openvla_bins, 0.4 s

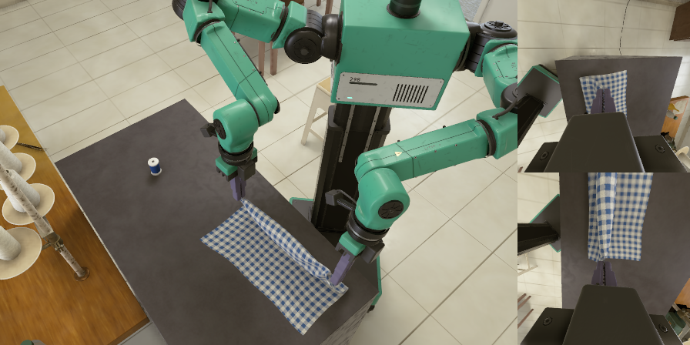R -45 48 941, 0 62 79, -74 53 -41, 2. L 157 207 818, -21 74 64, -70 34 -62, 1. Camera 872, 0 -62 -79

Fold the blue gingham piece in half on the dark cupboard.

127 129 128 128 128 128 0 128 129 128 128 128 128 1
